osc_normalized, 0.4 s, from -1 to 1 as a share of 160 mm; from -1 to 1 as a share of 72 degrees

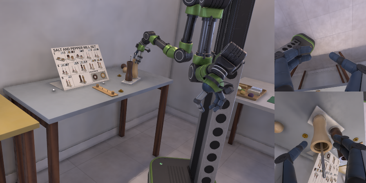R 419 -511 165, 30 12 -95, -33 94 2, 69, tips 0 -43 145, 12 43 146, -12 42 147. L 120 552 233, 0 0 -100, 87 50 0, 42, tips 0 30 129, 12 -29 131, -12 -29 131. Base. Camera 418 1408 605, -2 -94 -35, -100 -1 9

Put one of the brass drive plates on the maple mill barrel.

[-0.049, -0.018, 0.201, 0.000, 0.000, 0.000, -0.12, 0.000, -0.004, 0.006, 0.000, 0.000, 0.000, 0.000, 0.000, 0.000, 0.000, 0.000, 0.000, 0.000, 0.000, 0.000, 0.34, 0.000, 0.000, 0.000, 0.000, 0.000, 0.000, 0.000, 0.000, 0.000, 0.000, 0.000, 0.000]
